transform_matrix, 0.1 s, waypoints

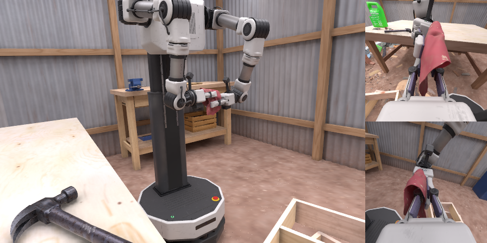R 362 4 932, -17 99 0, 96 16 24, 2. L 358 -7 889, 17 -98 -9, -98 -17 0, 20. Camera 1146 -615 1035, -84 49 -22, 51 86 -6
right matrix: -0.240 0.956 -0.167 0.362 -0.039 0.163 0.986 0.004 0.970 0.243 -0.002 0.932; gripper: 0.002
left matrix: 0.012 -0.985 0.174 0.358 -0.085 -0.175 -0.981 -0.007 0.996 -0.003 -0.086 0.889; gripper: 0.020

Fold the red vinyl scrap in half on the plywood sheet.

right matrix: -0.489 0.856 -0.168 0.362 -0.083 0.147 0.986 0.004 0.868 0.496 -0.001 0.934
left matrix: 0.012 -0.985 0.174 0.358 -0.085 -0.175 -0.981 -0.005 0.996 -0.003 -0.086 0.887
